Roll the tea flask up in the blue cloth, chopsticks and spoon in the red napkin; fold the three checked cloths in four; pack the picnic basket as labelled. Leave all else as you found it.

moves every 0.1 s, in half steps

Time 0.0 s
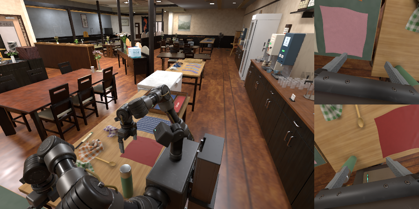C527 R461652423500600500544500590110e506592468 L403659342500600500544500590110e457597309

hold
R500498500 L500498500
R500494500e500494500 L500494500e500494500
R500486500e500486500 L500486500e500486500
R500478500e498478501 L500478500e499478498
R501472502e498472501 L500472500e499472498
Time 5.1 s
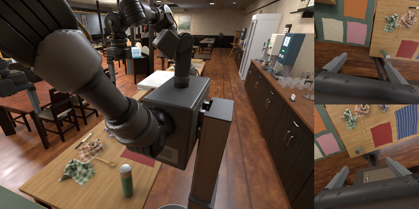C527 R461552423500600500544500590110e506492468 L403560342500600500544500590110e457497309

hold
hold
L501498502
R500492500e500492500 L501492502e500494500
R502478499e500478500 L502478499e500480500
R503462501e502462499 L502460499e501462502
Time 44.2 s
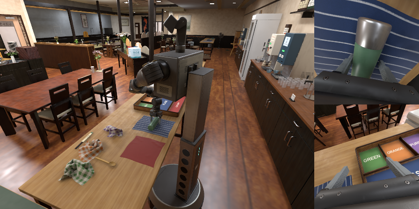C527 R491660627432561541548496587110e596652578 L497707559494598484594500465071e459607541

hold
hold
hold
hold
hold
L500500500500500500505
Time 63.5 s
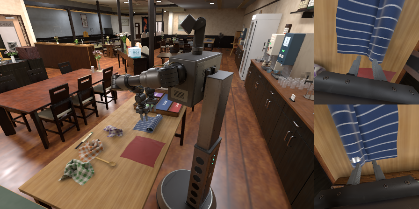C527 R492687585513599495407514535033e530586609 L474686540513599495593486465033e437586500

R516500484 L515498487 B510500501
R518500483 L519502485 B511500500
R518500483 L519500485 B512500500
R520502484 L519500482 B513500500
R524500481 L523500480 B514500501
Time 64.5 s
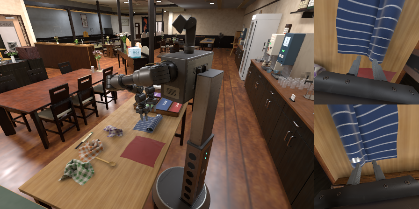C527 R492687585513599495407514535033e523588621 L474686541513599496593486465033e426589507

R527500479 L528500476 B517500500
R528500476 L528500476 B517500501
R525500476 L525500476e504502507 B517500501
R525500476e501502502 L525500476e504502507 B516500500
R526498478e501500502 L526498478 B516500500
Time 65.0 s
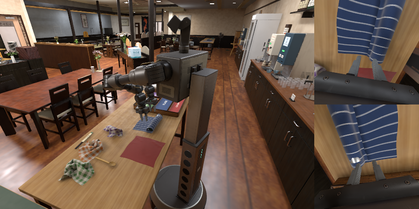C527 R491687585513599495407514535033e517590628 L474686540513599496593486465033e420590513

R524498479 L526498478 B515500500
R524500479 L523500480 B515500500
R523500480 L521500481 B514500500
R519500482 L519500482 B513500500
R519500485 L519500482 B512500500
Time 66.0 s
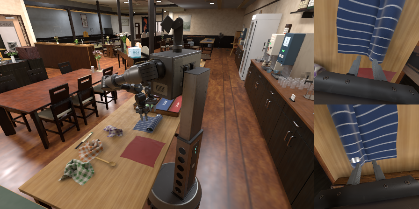C527 R491687585513599495407514535033e508593636 L474686540513599496593486465033e413594522

R505500494 L508500494 B504500500
R504500495 B503500499
R505500497
hold
hold
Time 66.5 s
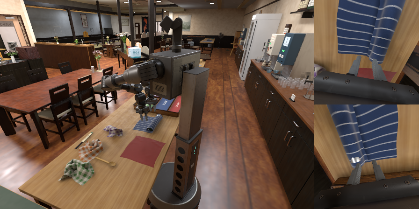C527 R492687585513599495407514535033e507593637 L474686541513599495593486465033e412595523

hold
L499500498
hold
hold
hold
R510502490501500502489e493494497 L514502500501500502489
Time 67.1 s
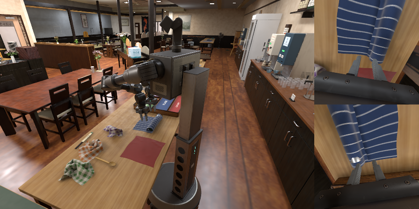C527 R492687585513599495407514535033e507593637 L474686541513599496593486465033e412595523

R521504481502500506478e488490493 L529504500502500506478
R535506469504500509500e490502490 L546506500504500509500
R541508465504500509500e495516486 L556508503504500509500
R531506474502500506500 L542506501503500508500e551488564
R512502489 Le534450564
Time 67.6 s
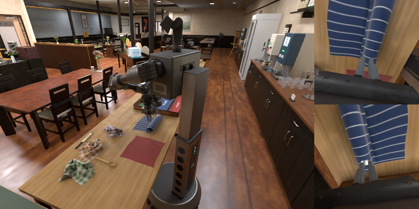C527 R499688578507600497407507535011e506594634 L485688541507600498593493465011e422597535

Le523430559
R498500501500500500500 Le527432554
Le534434554
R502500499500500500489 L503498501500500500489e543436553
R517502486502500503500 L522502500499500503500e569454559
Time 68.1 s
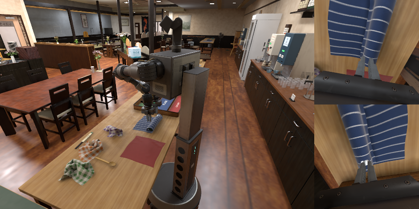C527 R499688578507600498407507535000e506595634 L484688541506600498593494465009e431580550

R536508471504500509500 L546506500503502508500e593488562
R544512465504500509500 L559512498504502509500e597518550
R530506477502502506500 L557514498503500508500
R512502489 L538510499
L516506499501500502500
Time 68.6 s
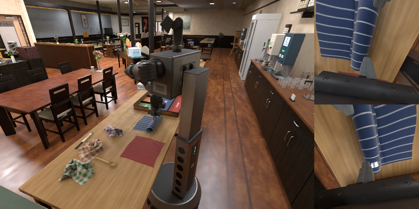C527 R507690573501600499407501536000e505600630 L496691541500600500593500465000e451582561

R497500499
hold
hold
R501500497500492500514 L492498496500500500514
R501500494500484500517 L483498490500500500508e471510486
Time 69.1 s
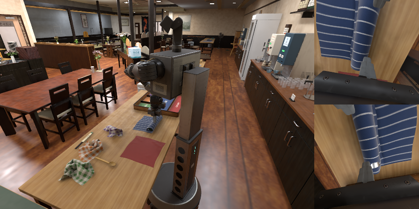C527 R506690572501600499405501533005e505600630 L495690540500600500593500464000e451582561

R497500492500476500500 L472498483e453518474
R496500491500470500514 L463496477500500500504e442522464
R495500489500468500500 L459496475e435522457
R498502489500466500508 L460498474500500500504e434524453
R498502489501466502500 L462496475e437524451
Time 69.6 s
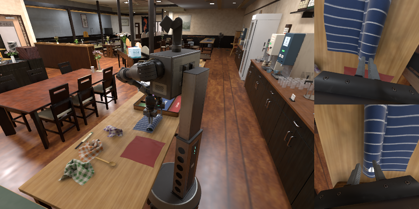C527 R506690570501600500400501506034e502599627 L486690534500600500593500464010e436587552

R498502489501466502509 L461496478498500501503e441522448
R497500488500466500500 L459496479e440520444
R497500488500468500508 L458496478e441518438
R497500488498468501500 L460498476e443520434
R497500488498466501508 L461496478500500500505e448518434
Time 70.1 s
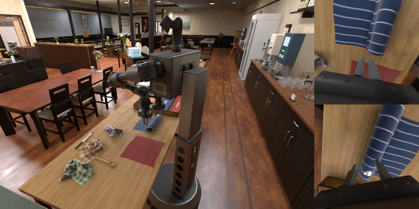C527 R505691567500600500403500476057e500599624 L476689529500600500593500464018e421593536

R497500488500466500500 L461496478e448516431
R497498488500466500509 L461496478e454514432
R497498488500466500500 L460496476e457504437
R498500489500466500508 L460496476501500502505e461496442
R496500491500468500500 L458494478e462496434
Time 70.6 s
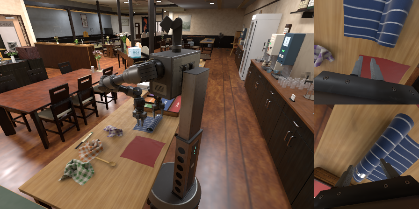C527 R504690564500600500415500448076e497598620 L466687523500600500593500464023e410595520

R498502489500468500509 L458496478500500500500e463502424
R497502488500466500500 L460496476e464498425
R495500489500466500508 L460496476500500500505
R495500489500466500500 L459496475
R498500489498468501509 L462496475
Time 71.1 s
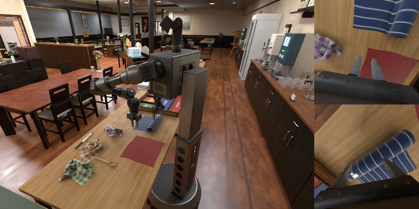C527 R503691561501600500434500425100e495597617 L455686516500600500593500464028e401593501

R499500488498468501500 L463496477
R498500489500466500508 L462494480500500500505
R498500489500466500500 L461494478
R498500489500468500500 L462496480
R502502489500474500500 L469498483
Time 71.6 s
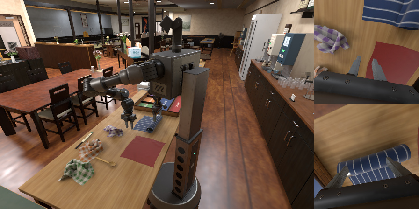C527 R502691558500600500457500410110e493597614 L446685511500600500593500464033e396588486

R508506490501482502500 L477498487
R516510492501490502500 L487498492
R523514491498496501500
R519516492
R514518495e513526498
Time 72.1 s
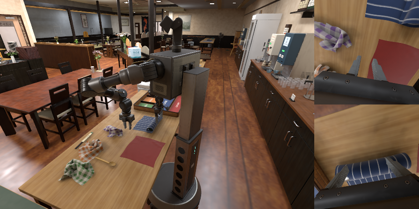C527 R506694556500600499465499406110e493600611 L443685509500600500593500464033e396587481

R505520497e516530502
R499522498e519530504
R494518502e515520504
R492512503e509508503
R487504506500500500500e503498505
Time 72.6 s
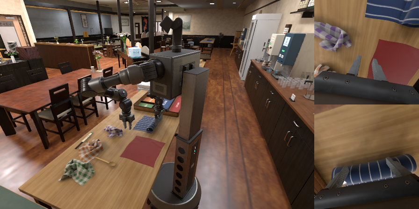C527 R505698556500600500465499406110e497606612 L443685509500600500593500464033e396587481

R482496510
R476488511
R472486512
R469488511
R467490512
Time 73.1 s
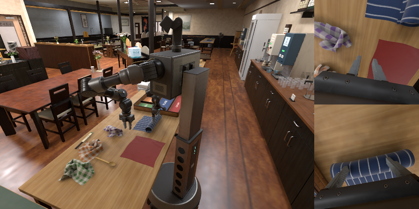C527 R499696559500600500465500406110e496602614 L443685509500600500593500464033e396587481

R467492512
R473494511
R478496507
R480496509
R480498509
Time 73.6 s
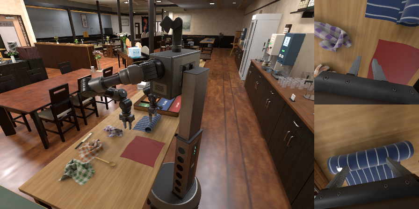C527 R492694561500600500465500406110e495599616 L443685509500600500593500464033e396587481

R480500509
R478502510
R475502510
R473500511
R473498511
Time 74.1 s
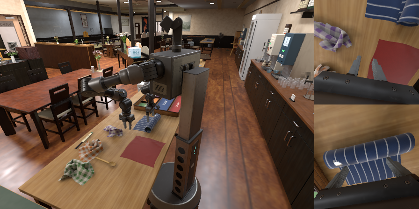C527 R486695564500600500465500406110e495597617 L443685509500600500593500464033e396587481

R475500510
R478500507
R483500507
R485500506
R488502503
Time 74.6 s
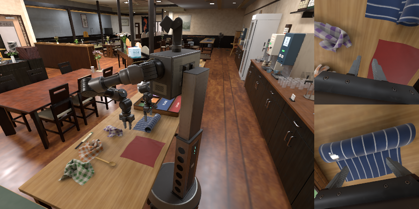C527 R481695565500600500465500406110e494596617 L443685509500600500593500464033e396587481

R492500503
hold
R498500501
hold
hold
hold
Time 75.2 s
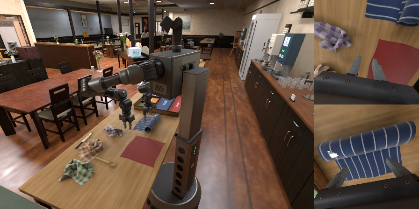C527 R480695566500600500465500406110e494596617 L443685509500600500593500464033e396587481

R511496495
R522494493
R535492488
R543490485
R545490481
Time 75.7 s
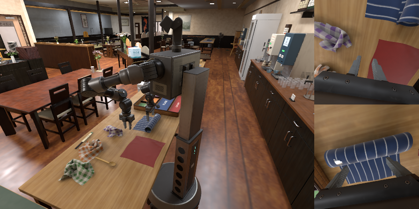C527 R487693563500600500465499406110e495597618 L443685509500600500593500464033e396587481

R545494481
R545498481e497508488
R546502483
R540504485
R534508486
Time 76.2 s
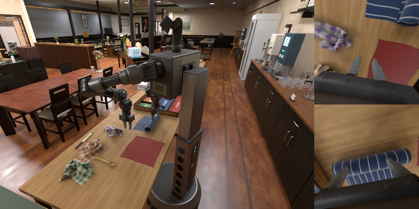C527 R499693559500600500465499406110e495599615 L443685509500600500593500464033e396587481

R527512489
R520514491
R514518493
R508522497
R501520502
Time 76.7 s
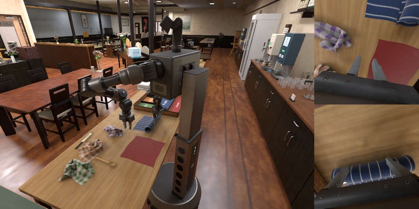C527 R502697557500600500465500406110e496604613 L443685509500600500593500464033e396587481

R493514504
R486504507
R480496509
R475490510
R472490512
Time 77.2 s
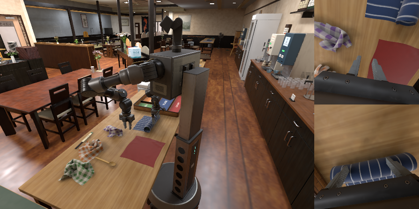C527 R498698559500600500465500406110e497603615 L443685509500600500593500464033e396587481

R472490512
R470492513
R470492513
R469496514
R467500515
